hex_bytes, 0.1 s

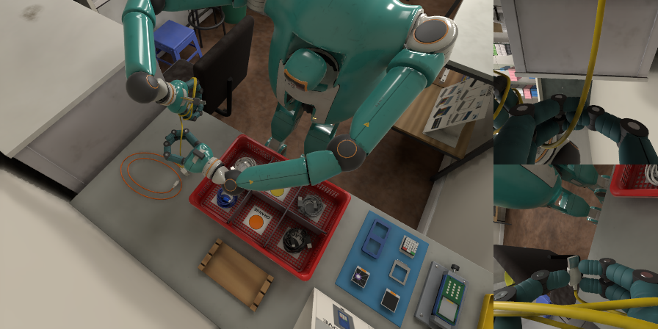R -156 630 538, 40 78 47, -19 58 -79, 9, tips 0 -15 128, 12 11 131, -12 12 131. L -236 610 396, -82 -14 55, -55 -1 -83, 0, tips 0 -1 125, 12 4 128, -12 4 128. Base. Camera 1620, -1 89 45, 100 1 0

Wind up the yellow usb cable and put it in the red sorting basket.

6C185A7B37C266C876FFF800800800800800800800800800800800800800800800FF0800800800800800800800800800800800800
